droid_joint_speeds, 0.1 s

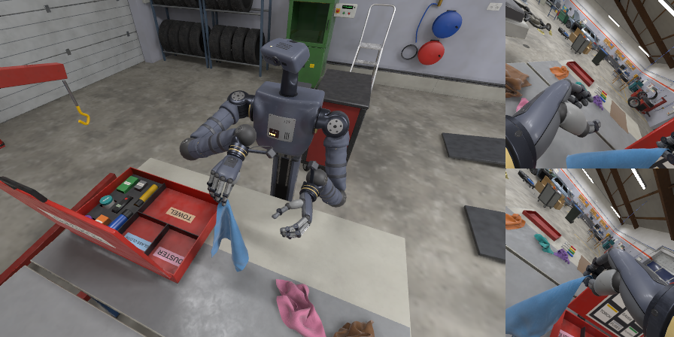R joints 76 17 -57 109 17 -101 52, 602 -34 417, 48 -9 -87, 88 9 47, 0, tips 15 45 123, 21 58 126, 4 53 124, -13 50 122, -28 53 109. L joints 20 16 -11 130 6 -66 99, 582 148 370, 68 -70 -20, -72 -70 0, 40, tips 15 -19 124, 21 -75 126, 4 -74 125, -13 -75 122, -27 -77 109. Torso joints 768. Base. Camera 1011 228 982, -69 -28 -67, -38 92 1

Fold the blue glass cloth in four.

[0.00, 0.00, 0.00, 0.00, 0.00, 0.00, 0.00, 1.00, 0.000, 0.000, 0.000, 0.000, 0.000, 0.000, 0.000, 0.000, 0.000, 0.000, 0.000, 0.000, 0.000, 0.000, 0.000, 0.00, 0.00, 0.00, 0.00, 0.00, 0.00, 0.00, 0.59, 0.000, 0.000, 0.000, 0.000, 0.000, 0.000, 0.000, 0.000, 0.000, 0.000, 0.000, 0.000, 0.000, 0.000, 0.000, 0.000, 0.000, 0.000, 0.00]
